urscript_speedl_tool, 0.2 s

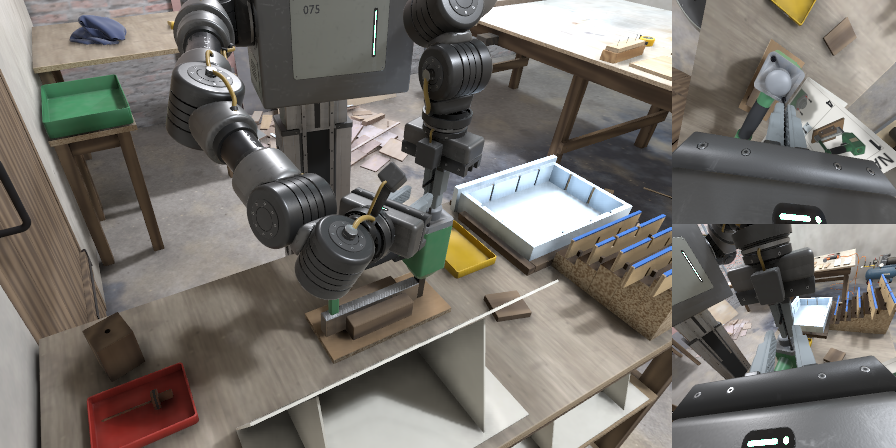R 117 379 549, 57 17 81, 82 0 -57, 24. L 158 420 608, 0 100 0, 73 0 -69, 3. Base. Camera 687, 0 61 79, 100 -1 0

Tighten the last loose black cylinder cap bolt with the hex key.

speedl(in_tool([0.010, -0.014, 0.078, -0.30, -0.02, 0.04]), a=5) # right
rq_move(205) # right
speedl(in_tool([0.000, 0.000, 0.000, 0.00, 0.00, 0.00]), a=5) # left
rq_move(255) # left
set_base([0.000, 0.000, 0.00])
